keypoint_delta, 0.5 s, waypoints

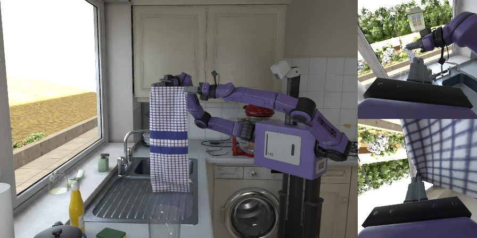R -125 69 1499, -74 13 -66, 67 6 -74, 2. L 39 82 1473, -93 -3 36, 32 40 86, 3. Camera 634, 0 15 99, 100 0 0

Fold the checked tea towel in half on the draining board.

R482541407505534507513544504 L491542431487533460493539465
